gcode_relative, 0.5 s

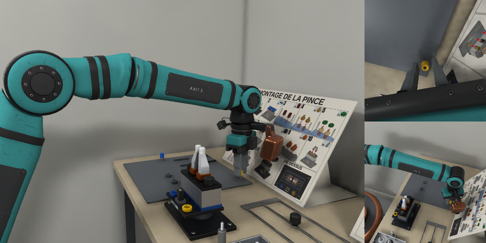R 838 -4 33, 0 0 -100, 94 35 0, 28. Camera 221 -653 364, 52 83 -19, 85 -53 -1

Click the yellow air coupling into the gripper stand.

G91 G1 X-0.5 Y0.2 Z-0.9 A-0.2 B-0.3 C-0.5 S0.0
